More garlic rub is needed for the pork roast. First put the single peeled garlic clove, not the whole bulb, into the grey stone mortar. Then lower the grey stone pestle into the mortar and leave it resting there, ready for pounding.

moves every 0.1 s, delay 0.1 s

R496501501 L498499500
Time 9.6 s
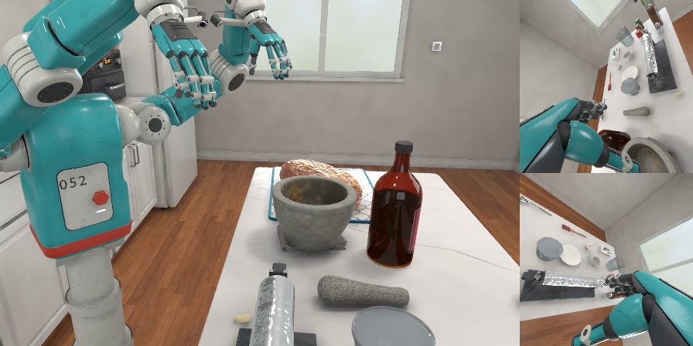C521 R481522373500600500563500422063t510492581i514569582m503570583r492570580l481569568e424516392 L504522435500600500437500578064t510508581i514431582m503430583r492430580l481431568e481527481

Lm500501500
Li499500500m500513499r500507501l500501501
Lt500500499i497500499m500529490r500528496l501516505
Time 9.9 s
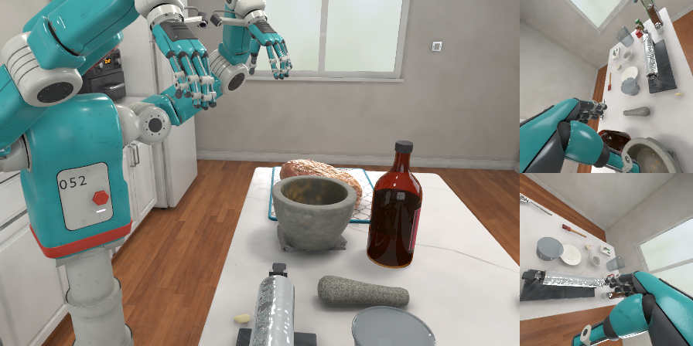C521 R481522373500600500563500422063t510492581i514569582m503570583r492570580l481569568e424516392 L504522435500600500437500578064t510508581i514431582m503431583r492430580l481431568e481527481

Li497500498m501536475r501542478l504536497
Lt500500498i497500498m501526471r502533465l505540479
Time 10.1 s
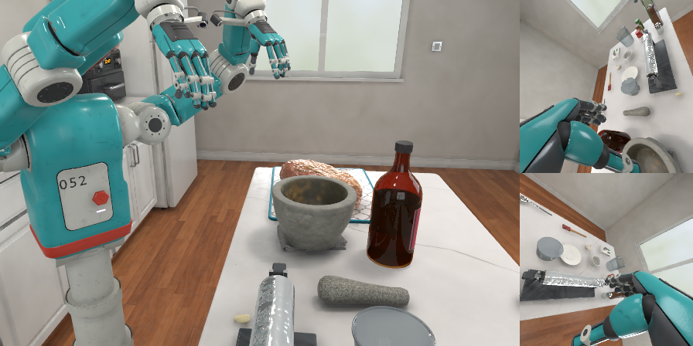C521 R481522373500600500563500422063t510492581i514569582m503570583r492570580l481569568e424516392 L504522435500600500437500578056t510507581i512431582m503453577r492449579l482441572e481527481

Lr501514472l503525470
Lr500502486l501507477
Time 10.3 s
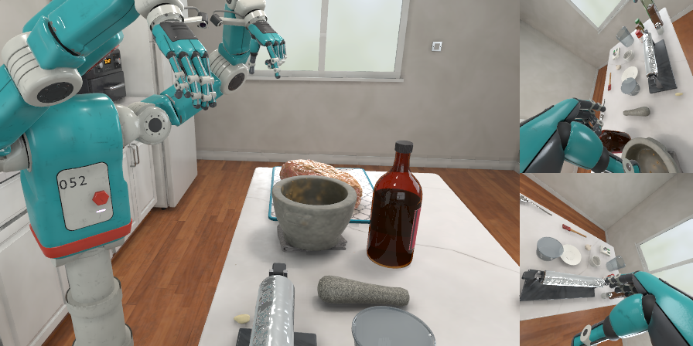C521 R481522373500600500563500422063t510492581i514569582m503570583r492570580l481569568e424516392 L504522435500600500437500578047t510507580i510432581m504470556r493473553l486473557e481527481

Lm501501496r500500497l500500490
Lm501500497r500500498
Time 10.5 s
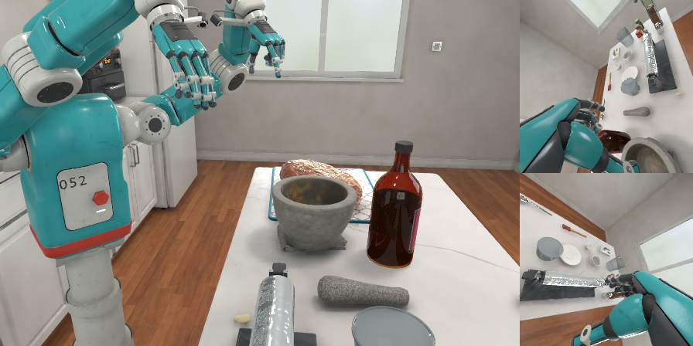C521 R481522373500600500563500422063t510492581i514569582m503570583r492570580l481569568e424516392 L504522435500600500437500578046t510507579i510431580m504471552r493473547l486475543e481527481

L498500501
L499501501m500500499l501500499
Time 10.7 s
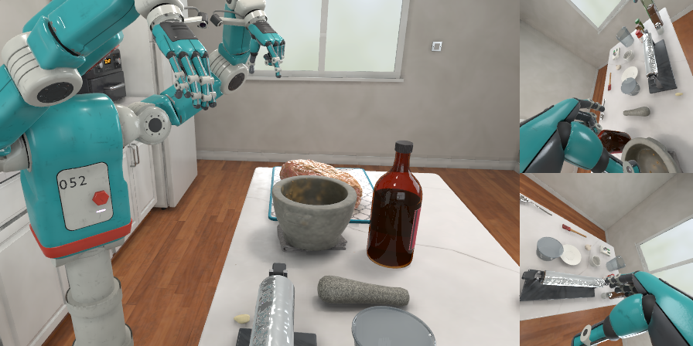C521 R481522373500600500563500422063t510492581i514569582m503570583r492570580l481569568e424516392 L504522435500600500437500578046t510507579i510431580m504471550r493473546l486475541e481527481

L501503501r500500499
L503506501499500501500r500500499l500500499
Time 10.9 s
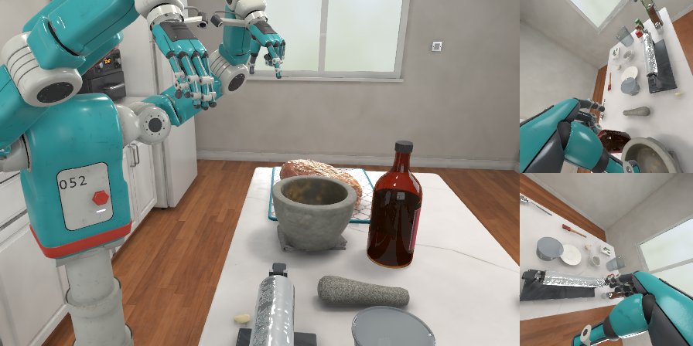C521 R481522373500600500563500422063t510492581i514569582m503570583r492570580l481569568e424516392 L505523436500600500437500578047t510507579i510431580m504471549r493473545l486475541e481527481

L505508501498500501500r500500499l500500499e501506503
L506511501498500501500r500500499e499506505
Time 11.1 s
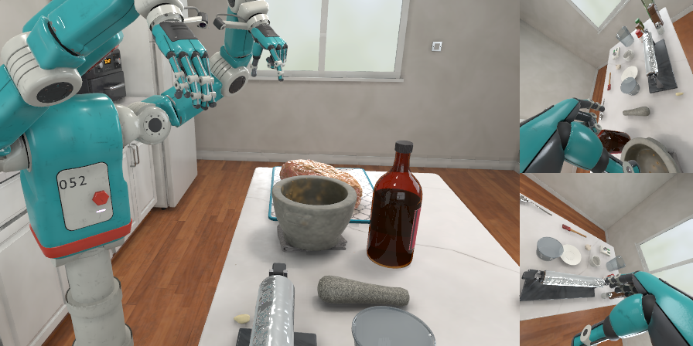C521 R481522373500600500563500422063t510492581i514569582m503570583r492570580l481569568e424516392 L506524436499600499437500578046t510507579i510431580m504471549r493473545l486475540e482528482

L507514500498501501500e500508505
L509517500498502502500e502510504
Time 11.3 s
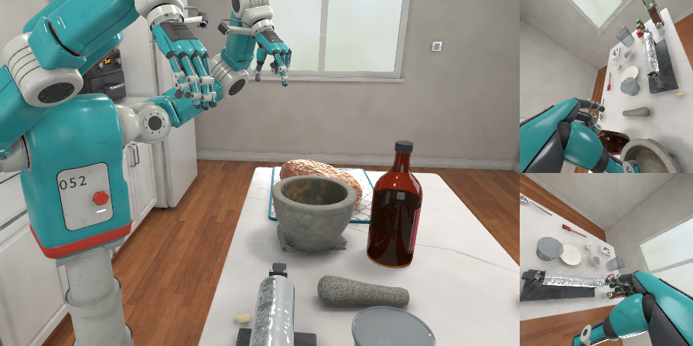C521 R481522373500600500563500422063t510492581i514569582m503570583r492570580l481569568e424516392 L508527436498600498437501578046t510507579i510431580m504471549r493473544l486475540e481529483

L510519498498502503500e503512503
L510522496497503503500e504514502
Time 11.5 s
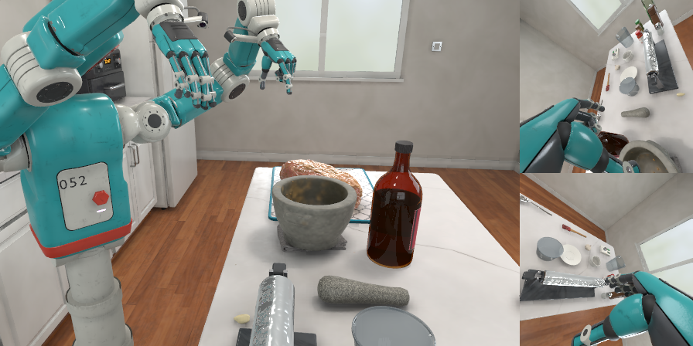C521 R481522373500600500563500422063t510492581i514569582m503570583r492570580l481569568e424516391 L510531436496600496439501579047t510507579i510431580m504471549r493474544l486475540e482532484

L509526494496504503500e504516502
L508529491496505503500e504517502
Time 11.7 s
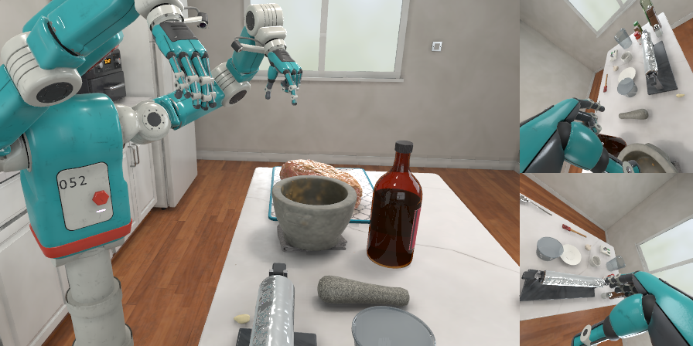C521 R481522373500600500563500422063t510492581i514569582m503570583r492570580l481569568e424516391 L513536434494600494440501580047t510507579i510431580m504471549r493474544l486475540e483534484

L506531487496507503500e505516499
L504532483496509503500e507517496
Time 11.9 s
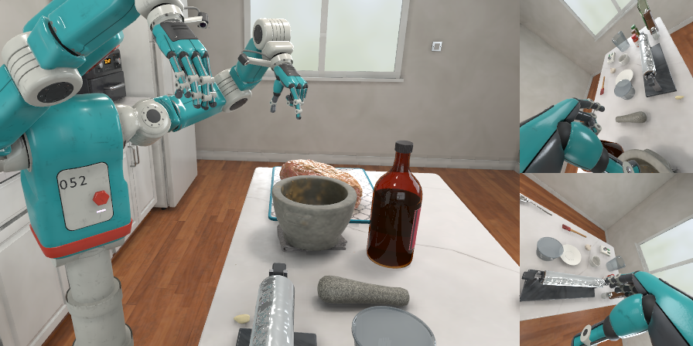C521 R481522373500600500563500422063t510492581i514569582m503570583r492570580l481569568e424516392 L515542432491599491444502583047t510507579i510431580m504471549r493474544l486475540e483538485

Re501501500 L501534479496510502500
L497534475496511502500
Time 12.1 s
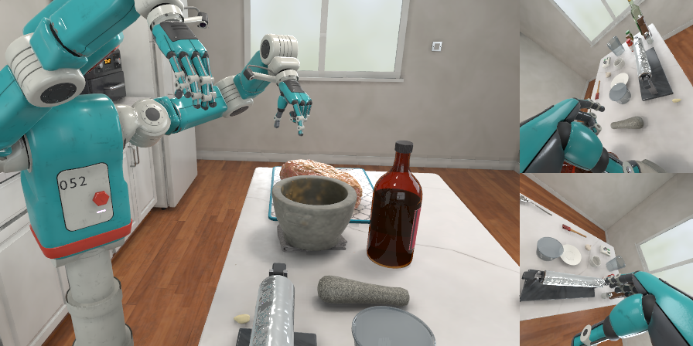C521 R481522373500600500563500422063t510492581i514569582m503570583r492570580l481569568e424516393 L516549428488599489450503586047t510507579i510431580m504471549r493474544l486475540e485542484

L493533471497512502500
R496501500e502502502 L489533468497514501500e512521484
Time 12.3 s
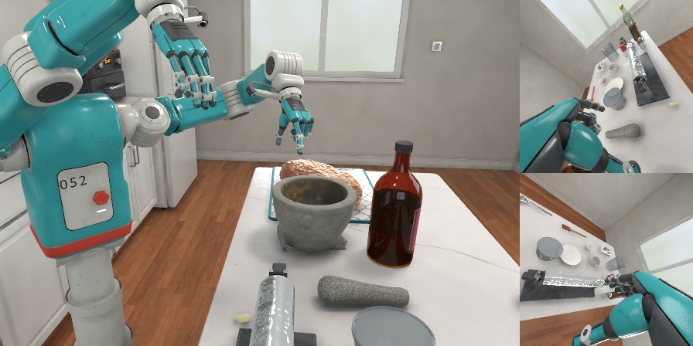C521 R481522373500600500563500422063t510492581i514569582m503570583r492570580l481569568e424516392 L515556422485598488457505590047t510507579i510431580m504471549r493474544l486475540e486544483

L485532467496515500500e509512486
L481531465496517499500e510510484
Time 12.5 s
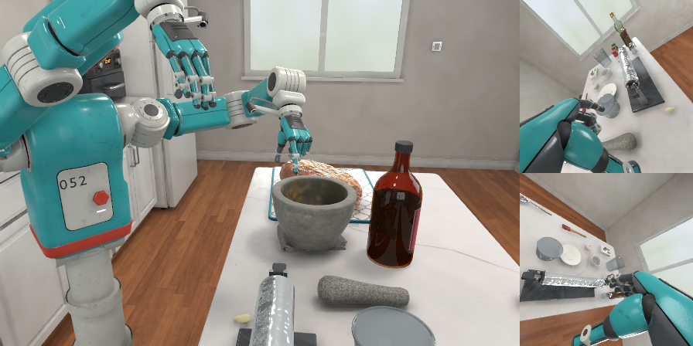C521 R481522372500600500563500422063t510492581i514569582m503570583r492570580l481569568e424516392 L513562415484598487466507594047t510507579i510431580m504471549r493474544l486475540e488549480

L477529465498517498500e511510480
Re502502502 L476526467498516497500e509505480
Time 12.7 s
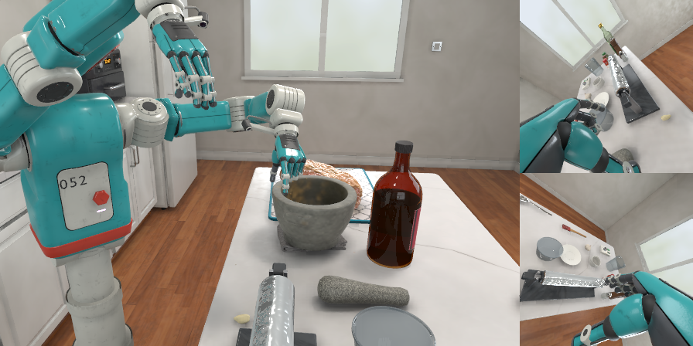C521 R481522373500600500563500422063t510492581i514569582m503570583r492570580l481569568e424516391 L509569408483598486479510597047t510507579i510431580m504471549r493474544l486475540e490551477

L474524470499516496500e509501481
L474522474500516495500e508499480
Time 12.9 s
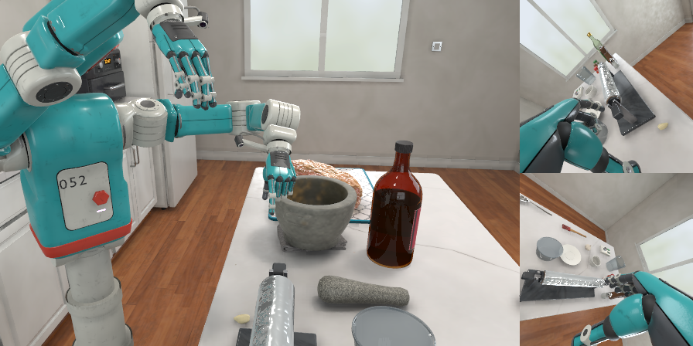C521 R481522372500600500563500422063t510492581i514569582m503570583r492570580l481569568e424516391 L504575400484598487490511599047t510507579i510431580m504471549r493474544l486475540e492552473

L474521478500516495500e508497480
L475520482500515495500e506495482
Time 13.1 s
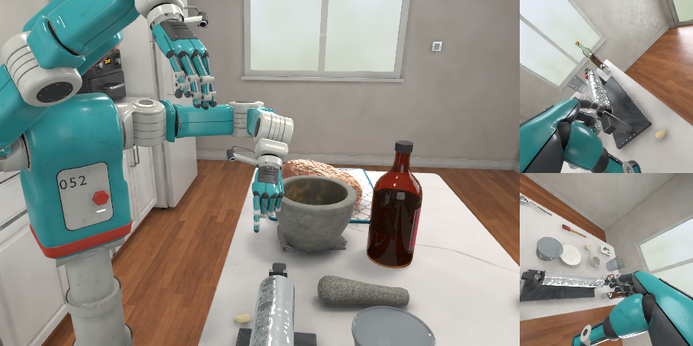C521 R481522373500600500563500422063t510492581i514569582m503570583r492570580l481569568e424516392 L499579395486598489503511599047t510507579i510431580m504471549r493474544l486475540e493551469

L478518486501513494500e505495483
L481517490502512493500e505494484
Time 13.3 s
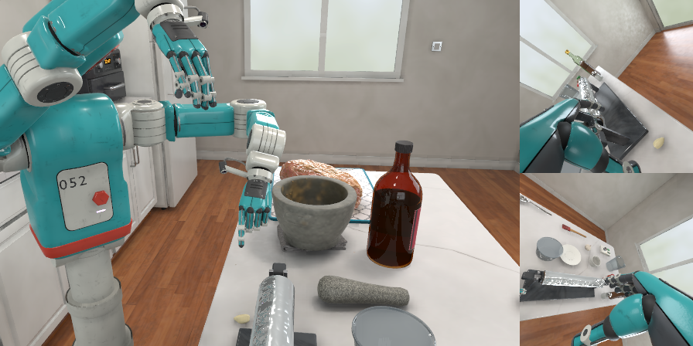C521 R481522373500600500563500422063t510492581i514569582m503570583r492570580l481569568e424516392 L495584391489599491514511598047t510507579i510431580m504471549r493474544l486475540e494550465

L483516494502511493500e503491486
Re502502501 L486514497502510494500e502490488
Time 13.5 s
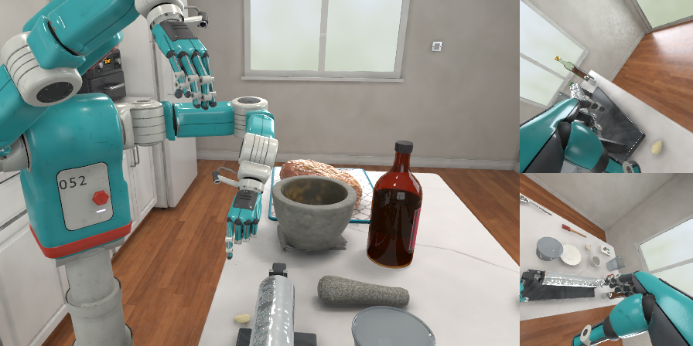C521 R481522373500600500563500422063t510492581i514569582m503570583r492570580l481569568e424516392 L491587390493600493523509597047t510507579i510431580m504471549r493474544l486475540e495549462

L489512499502508494500e501490490
L492511501502507494500e500491491
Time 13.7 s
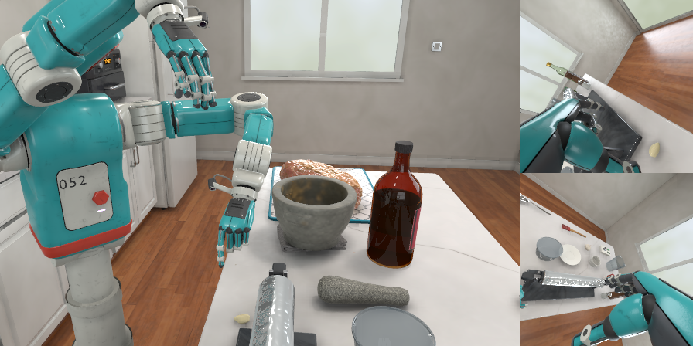C521 R481522372500600500563500422063t510492581i514569582m503570583r492570580l481569568e424516391 L489590389497600494530506595047t510507579i510431580m504471549r493474544l486475540e495547460

L494509502501506495500e500492492
L496507502501504496500e500493494
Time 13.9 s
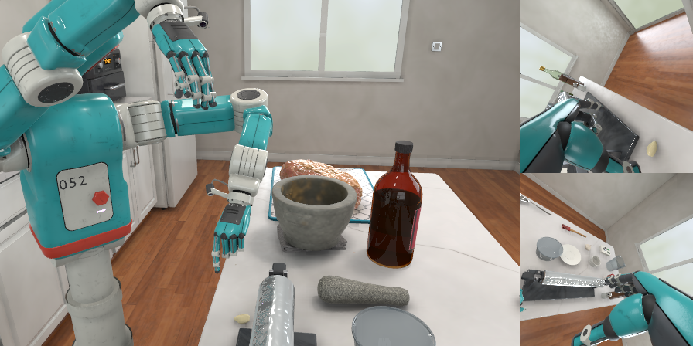C521 R481522373500600500563500422063t510492581i514569582m503570583r492570580l481569568e424516392 L488593389501600496535504594047t510507579i510431580m504471549r493474544l486475540e495545458

L497505502501503496500e500495495
L497504502501503497500e500496496
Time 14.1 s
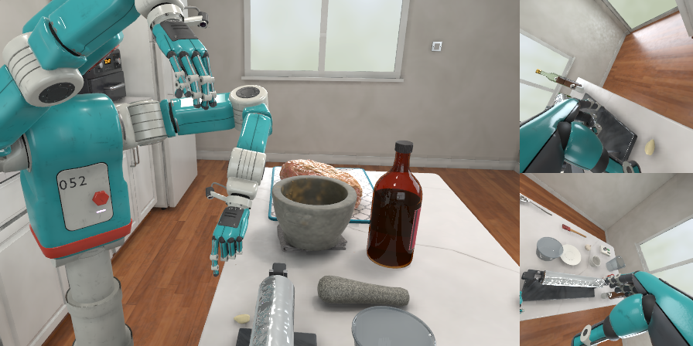C521 R481522373500600500563500422063t510492581i514569582m503570583r492570580l481569568e424516392 L488594390504600496537502593047t510507579i510431580m504471549r493474544l486475540e495543457

L497502502501502498500
hold
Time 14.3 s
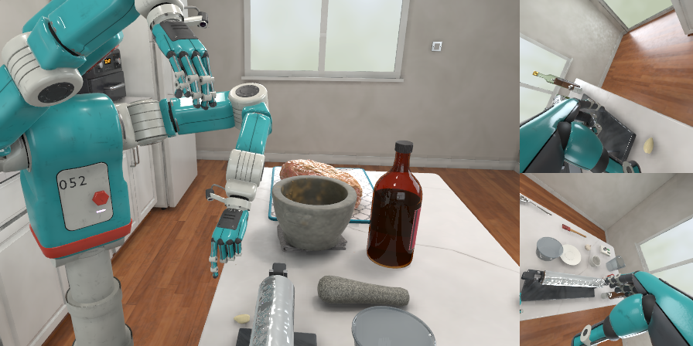C521 R481522373500600500563500422063t510492581i514569582m503570583r492570580l481569568e424516392 L488595390506600497539501592047t510507579i510431580m504471549r493474544l486475540e495542457

hold
hold
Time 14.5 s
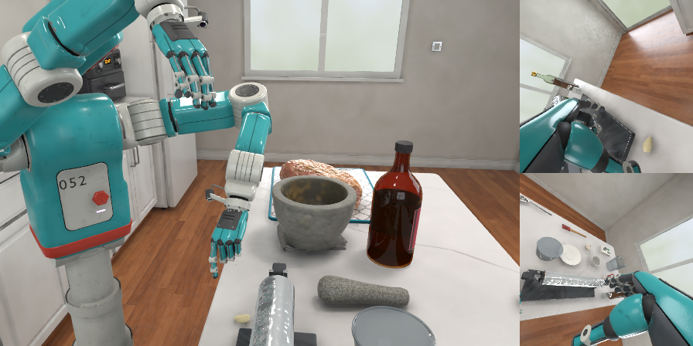C521 R481522373500600500563500422063t510492581i514569582m503570583r492570580l481569568e424516392 L488595390506600497539500592047t510507579i510431580m504471549r493474544l486475540e495542457

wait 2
L496499501
hold
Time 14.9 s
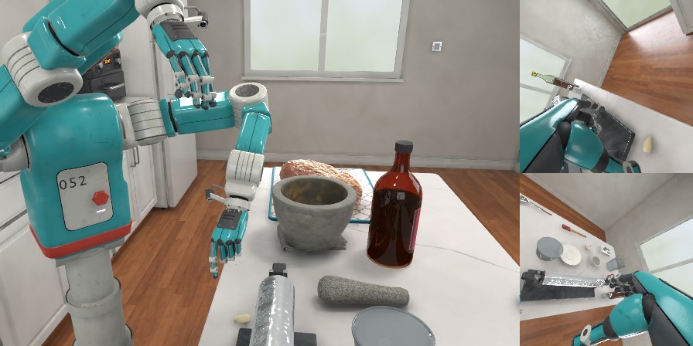C521 R481522373500600500563500422063t510492581i514569582m503570583r492570580l481569568e424516392 L488595390506600497539500592047t510507579i510431580m504471549r493474544l486475540e495542457

hold
hold
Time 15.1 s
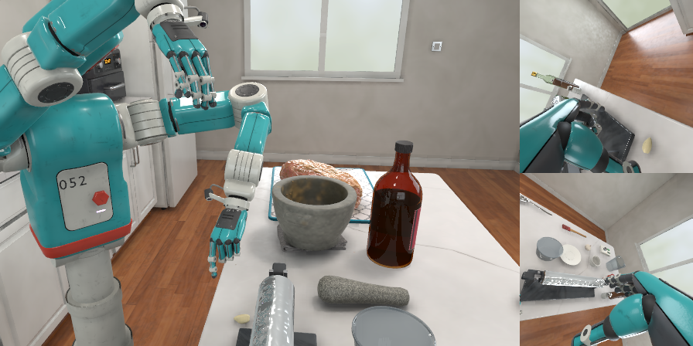C521 R481522373500600500563500422063t510492581i514569582m503570583r492570580l481569568e424516392 L487595390506600497539500592047t510507579i510431580m504471549r493474544l486475540e495542457

R496503501e501504500 L497501500e501509500
R496510501e501510499 L497508500e502529504
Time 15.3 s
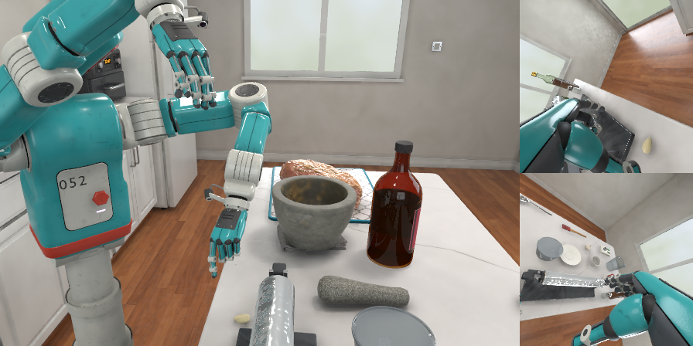C521 R481522373500600500563500422063t510492581i514569582m503570583r492570580l481569568e424516392 L487595390506600497539500592047t510507579i510431580m504471549r493474544l486475540e495542457

R496518500e500517497 L497516500e502546505
R496522500e500521495 L499521501e501551504
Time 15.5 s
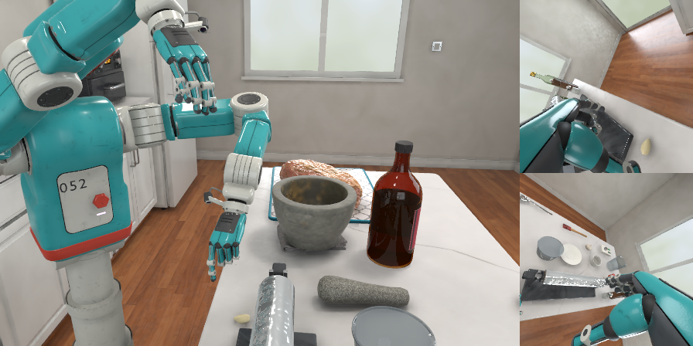C521 R481525373500600500563500422063t510492581i514569582m503570583r492570580l481569568e424517391 L487598390506600497539500592047t510507579i510431580m504471549r493474544l486475540e496547458

R496521500e500521496 L499520501e499546503
R496515501e500516498 L498513500e499538501
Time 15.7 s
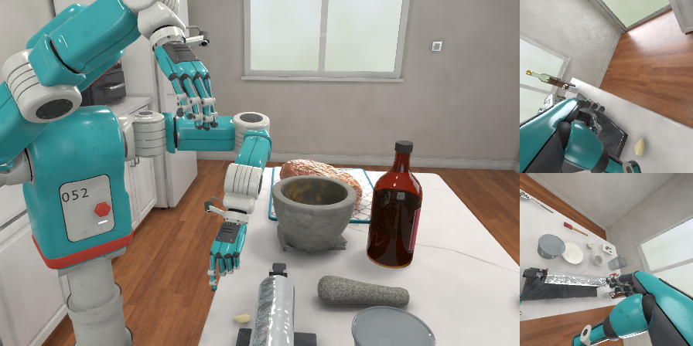C521 R481529373500600500563500422063t510492581i514569582m503570583r492570580l481569568e424521390 L487603390506600497539500592047t510507579i510431580m504471549r493474544l486475540e496558459

R495507501e500508499 L498505500e498526500
Le499512499
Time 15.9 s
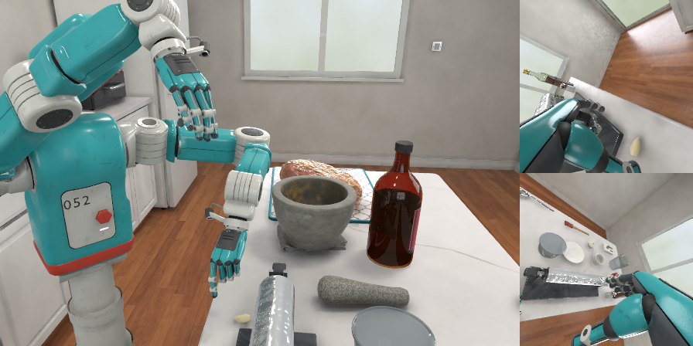C521 R481532373500600500563500422063t510492581i514569582m503570583r492570580l481569568e423525390 L487605390506600497539500592047t510507579i510431580m504471549r493474544l486475540e495566460

hold
R497501501
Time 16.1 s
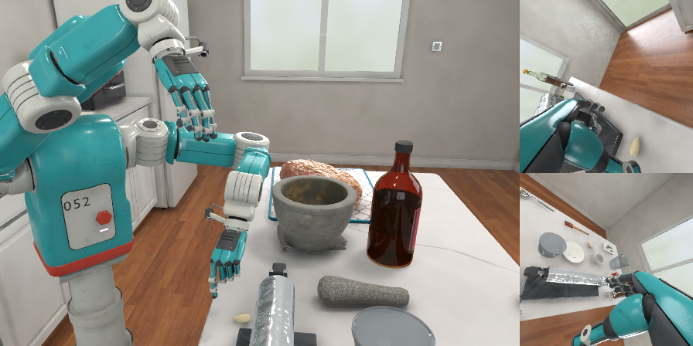C521 R481532373500600500563500422063t510492581i514569582m503570583r492570580l481569568e423525390 L487605390506600497539500592047t510507579i510431580m504471549r493474544l486475540e495569460

hold
L500502500t500498499i500504497
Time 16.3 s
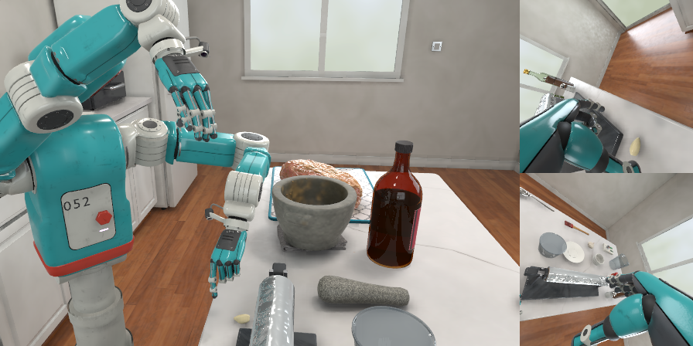C521 R481532373500600500563500422063t510492581i514569582m503570583r492570580l481569568e423525390 L487605390506600497539500592047t510507579i510431580m504471549r493474544l486475540e495569460

L504511499t500490495i500511493
L508521497t500488493i500511493
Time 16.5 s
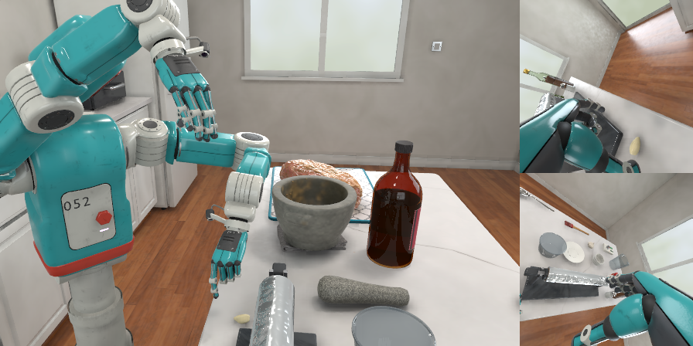C521 R481532373500600500563500422063t510492581i514569582m503570583r492570580l481569568e424525391 L488606390506600497539500592043t510506579i510434579m504471549r493474544l486475540e495569460

L512529496t500490494i500510495
L512532496t500491497
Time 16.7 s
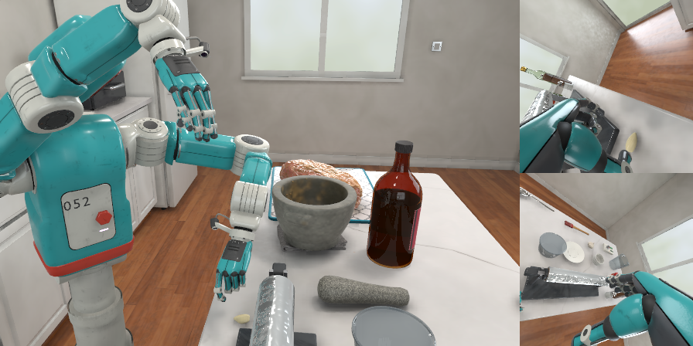C521 R481532373500600500563500422063t510492581i514569582m503570583r492570580l481569568e424525391 L490611389506600497539500592030t510497574i510443573m504471549r493474544l486475540e495570459

L509528497i500505500
L504521499500499499500t500494499i501504499l500499499
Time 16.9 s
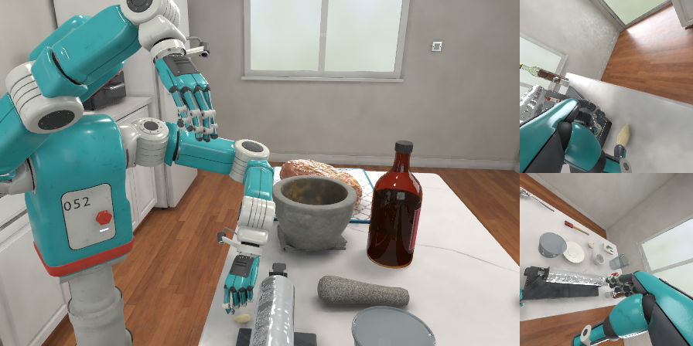C521 R481532373500600500563500422063t510492581i514569582m503570583r492570580l481569568e424525391 L493618388506600497539500592024t510492573i510446573m504471549r493474544l486475540e495573457

L501514500t501485496i502514495m500500498r500500498l500500499
L500509500t500497499i501506499m500500499r500500499
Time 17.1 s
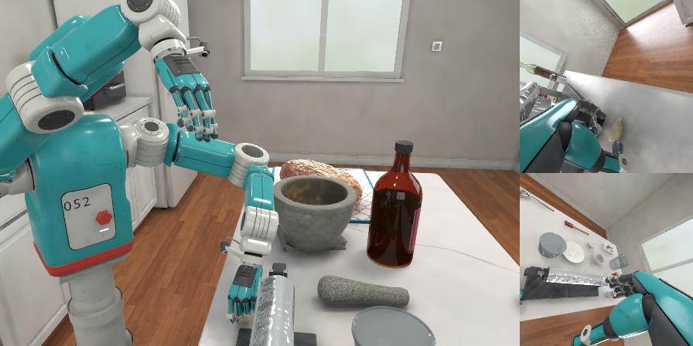C521 R481532373500600500563500422063t510492581i514569582m503570583r492570580l481569568e424525391 L494622388507600497539500592018t510489572i511450572m504471549r493474544l486474539e494575456

L499505500t501487496i502512496m500500498r500500498l500500499
Lt500508502i499492503m500500501r500500501l500500501
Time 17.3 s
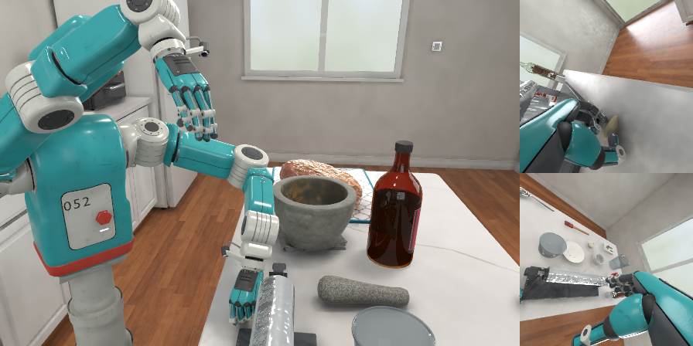C521 R481532373500600500563500422063t510492581i514569582m503570583r492570580l481569568e424525391 L494624388507600497539500592009t510483571i512456570m504471548r493474543l486475539e494576456

Ll500500501
Li498489503
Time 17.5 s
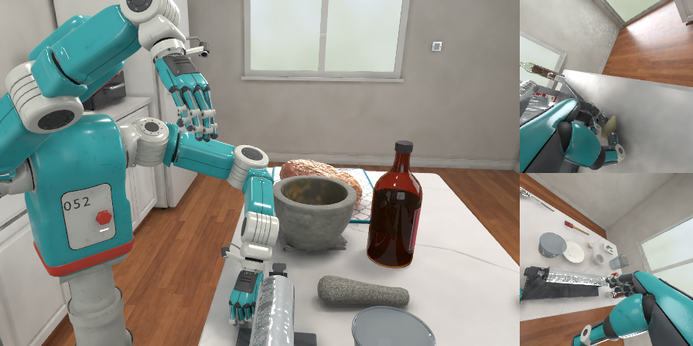C521 R481532373500600500563500422063t510492581i514569582m503570583r492570580l481569568e424525391 L494624388507600497539500592010t511483571i511455571m504471548r493474543l486474539e494576456

Li499496500
Lt500494500i500505500
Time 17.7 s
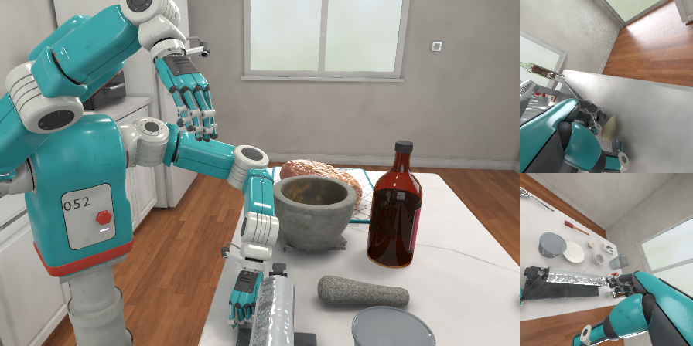C521 R481532373500600500563500422063t510492581i514569582m503570583r492570580l481569568e424525391 L494624388507600497539500592019t511489572i510448573m504471549r493474544l486475540e494576456

Li501505500
Lt501494500i501505500
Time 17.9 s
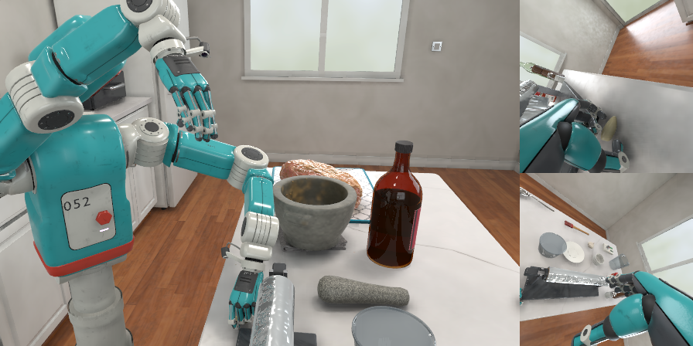C521 R481532373500600500563500422063t510492581i514569582m503570583r492570580l481569568e424525391 L494624388507600497539500592016t510486572i511451573m504471549r493474544l486474540e494576456

Li501505500
Li500505500
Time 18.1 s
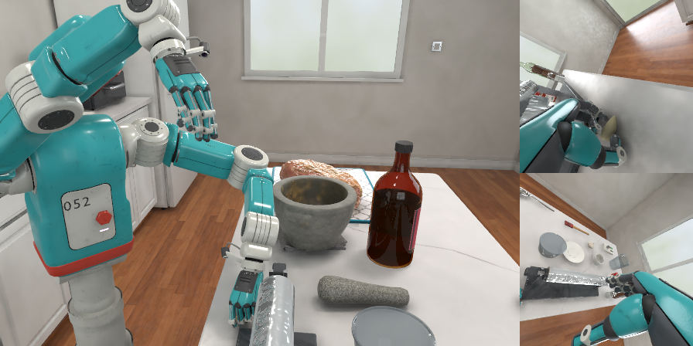C521 R481532373500600500563500422063t510492581i514569582m503570583r492570580l481569568e424525391 L494624388507600497539500592011t511483572i511454573m504471549r493474544l486474540e494576456

Li500505500
Lt500498500i500505500
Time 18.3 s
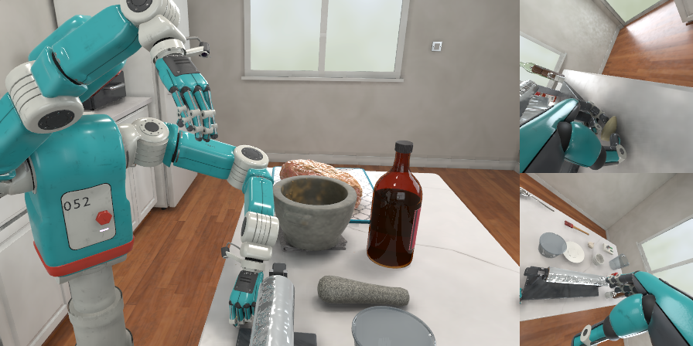C521 R481532373500600500563500422063t510492581i514569582m503570583r492570580l481569568e424525391 L494624388507600497539500592008t511482572i511457573m504471549r493474544l486474540e494576456

Lt500497500i501505500
Lt500496500
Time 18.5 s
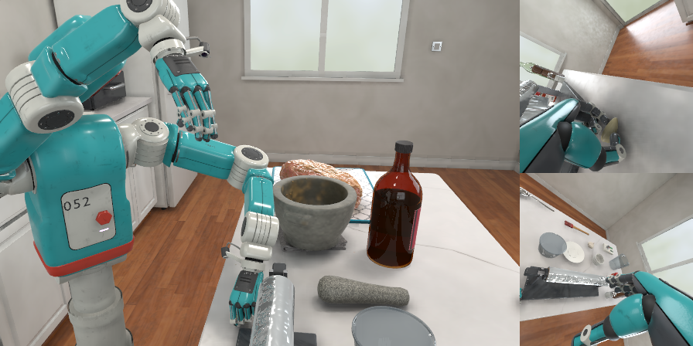C521 R481532373500600500563500422063t510492581i514569582m503570583r492570580l481569568e424525391 L494624388507600497539500592006t511482573i512459573m504471549r493474544l486474540e494576456

Lt500498498i501503498l501500499
Lt500496497i501504497m500500498r500500498l501500498
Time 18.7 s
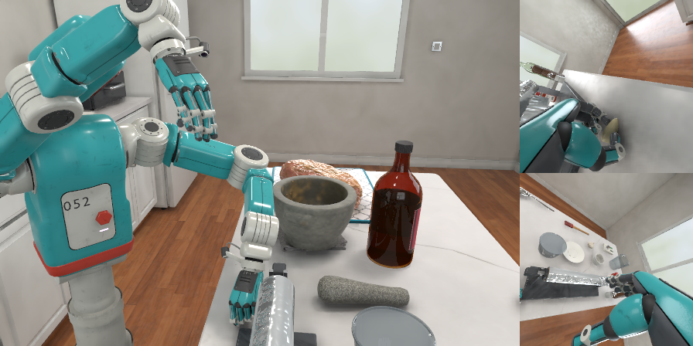C521 R481532373500600500563500422063t510492581i514569582m503570583r492570580l481569568e424525391 L494624388507600497539500592005t511481573i512460574m504471549r493474544l486474540e494576456

hold
L498500500t501494498i501506498m500500498r500500498
